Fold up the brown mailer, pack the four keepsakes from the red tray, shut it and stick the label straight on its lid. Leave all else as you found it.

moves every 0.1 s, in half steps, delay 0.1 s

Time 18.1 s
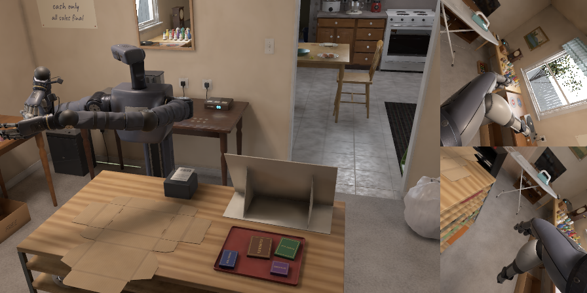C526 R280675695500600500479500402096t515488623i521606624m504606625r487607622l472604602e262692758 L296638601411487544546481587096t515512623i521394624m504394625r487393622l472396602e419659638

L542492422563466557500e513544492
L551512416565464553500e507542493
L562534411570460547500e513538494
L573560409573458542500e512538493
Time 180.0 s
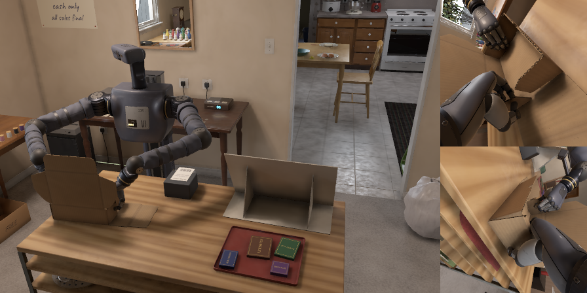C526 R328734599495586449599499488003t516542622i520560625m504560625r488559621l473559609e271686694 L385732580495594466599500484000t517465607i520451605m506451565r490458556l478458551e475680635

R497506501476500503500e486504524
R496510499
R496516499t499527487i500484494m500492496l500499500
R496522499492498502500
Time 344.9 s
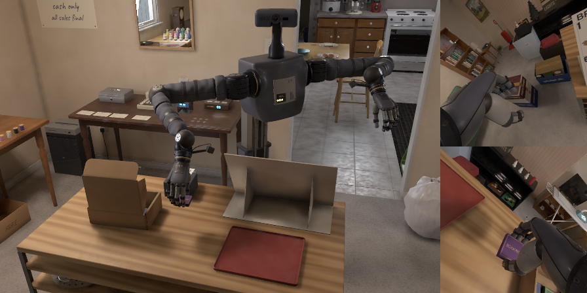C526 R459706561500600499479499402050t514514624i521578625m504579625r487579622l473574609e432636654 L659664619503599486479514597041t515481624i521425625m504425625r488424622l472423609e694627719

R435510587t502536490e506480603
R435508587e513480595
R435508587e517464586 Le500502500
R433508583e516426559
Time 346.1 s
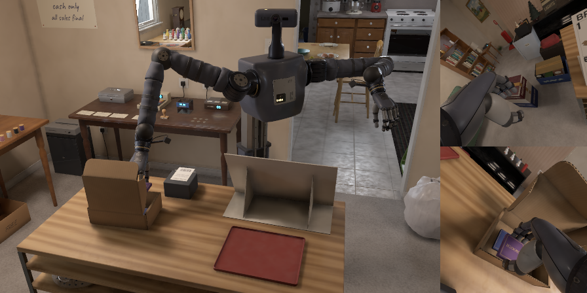C526 R415711594500600499479499402050t515514624i521578625m504579625r487579621l473574609e438598659 L659664619503599486479514597041t515481624i521425625m504425625r488424622l472423609e694628719

R430514487
R426516484
R427514483
R437524479
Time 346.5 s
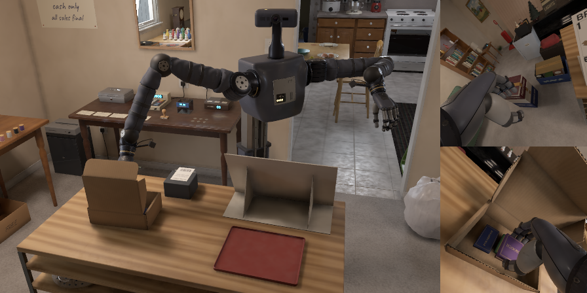C526 R400714591500600499479499402050t515514624i521578625m504579625r487579621l473574609e439601641 L659664619503599486479514597041t515481624i521425625m504425625r488424622l472423609e694628719

R452540475
R470548480
R488540489
R498532496
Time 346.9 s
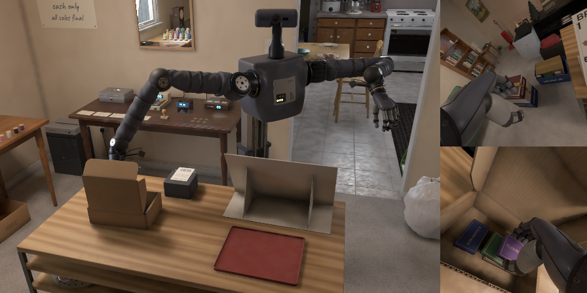C526 R391723587500600499479500402050t515514624i521578625m504579625r487579621l473574609e438613632 L659664619503599486479514597041t515481624i521425625m504425625r488424622l472423609e694628719

R502526501
R502524501
R500520500
R499514497
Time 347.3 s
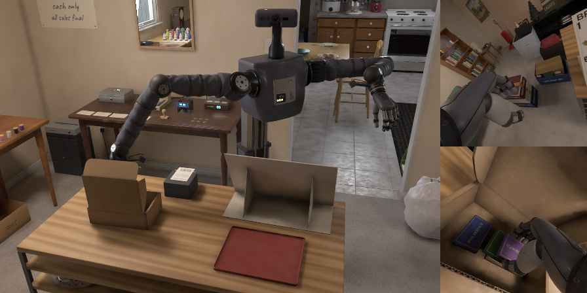C526 R391728586500600499478499402050t515514624i521578625m504579625r487579621l473574609e438618629 L659664619503599486479514597041t515481624i521425625m504425625r488424622l472423609e694628719

R500508500
Rt503536490
hold
hold
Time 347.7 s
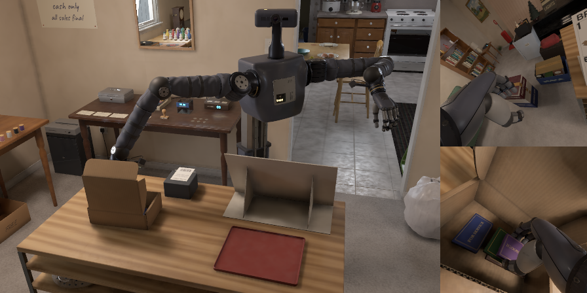C526 R391730586500600499479499402050t515514624i521578625m504579625r487579621l473574609e438620628 L659664619503599486479514597041t515481624i521425625m504425625r488424622l472423609e694628719

hold
Rt501528494i500484497m500491498r500497500
Rt500510499i500494499m500497499r500499500
Rt500499500i500501500m500501500r500501500l500501500
Rt500498500i500502500m500502500r500502500l500503500
Rt500498500i500503500m500503500r500504500l500504500
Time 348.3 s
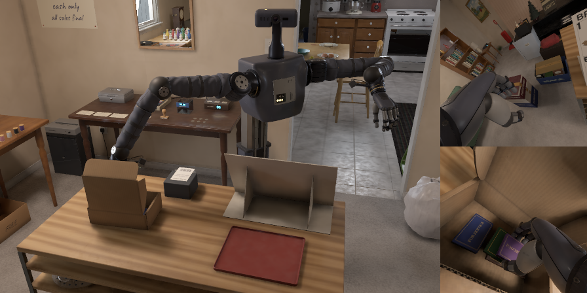C526 R391730586500600499479499402052t516512624i521579625m504579625r487579622l473574609e438620628 L659664619503599486479514597041t515481624i521425625m504425625r488424622l472423609e694628719

Rt500497500i500504500m500504500r500505500l500505500
Rt500491500i500510500m500510500r500510500l500513500
Rt499493500i500507500m500507500r500507500
Rt499497500l501506500
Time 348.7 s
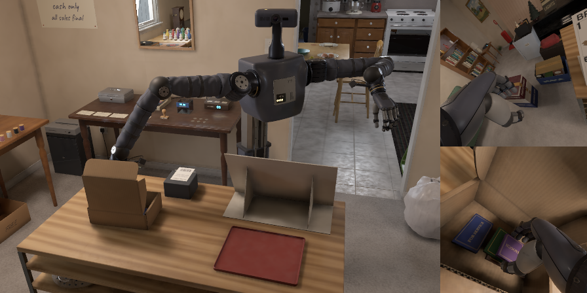C526 R391730586500600499479499402063t516507625i521586626m504585625r487586622l472583610e438620628 L659664619503599486479514597041t515481624i521425625m504425625r488424622l472423609e694628719

Rl500503499
R500498500
R500494500
R500488500
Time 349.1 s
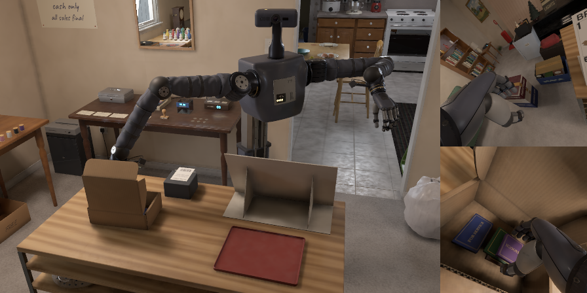C526 R391730586500600499479499402070t515504625i521589625m504589625r487590622l473589609e438620628 L659664619503599486479514597041t515481624i521425625m504425625r488424622l472423609e694628719

R500472500
R502458504
R509440511
R520432521
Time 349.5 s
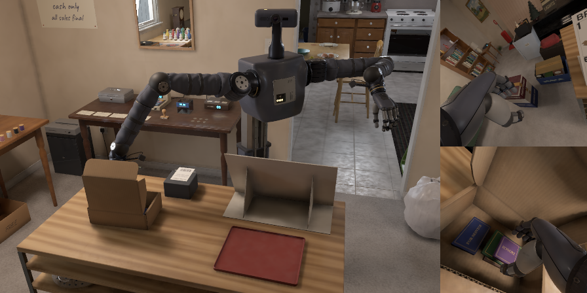C526 R391724586500600499478499402070t515504625i521589625m504589625r487590622l473589609e438615631 L659664619503599486479514597041t515481624i521425625m504425625r488424622l472423609e694628719

R544440527
R573460532
R590476531
R592484528
